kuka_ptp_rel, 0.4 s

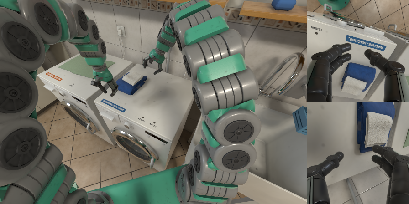R joints 19 9 -12 19 45 22 -69, 700 -165 178, 29 30 -91, 62 66 42, 57, tips 0 -38 145, 12 36 146, -12 36 147. L joints -13 6 0 22 -1 25 -106, 550 100 175, 0 0 -100, 50 87 0, 26, tips 0 22 145, 12 -21 147, -12 -21 146. Camera 26 -19 639, 64 -16 -75, -24 -97 0

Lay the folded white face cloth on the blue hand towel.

END
